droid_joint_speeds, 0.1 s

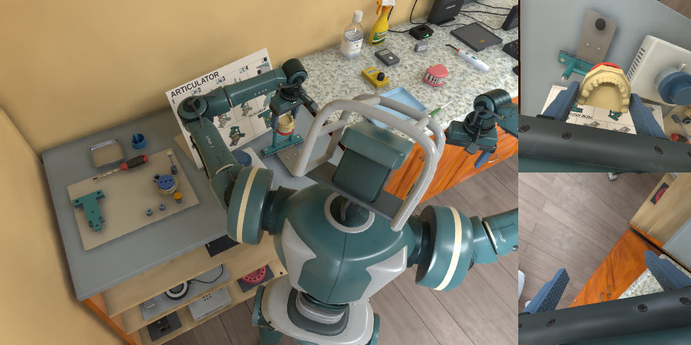R joints -23 128 33 114 -56 80 -141, 384 -290 288, 0 0 -100, 0 100 0, 110. L joints 93 45 -81 101 -92 103 -73, 475 219 219, 5 10 -99, -78 62 2, 71. Torso joints 462. Base. Camera -407 80 1119, 58 15 -80, 25 -97 1

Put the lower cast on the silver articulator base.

[0.00, 0.00, 0.00, 0.00, 0.00, 0.01, 0.00, 0.00, -0.40, -0.24, -0.21, -0.20, -0.41, -0.48, -0.22, 0.45, -0.002, 0.000, 0.000, 0.00]
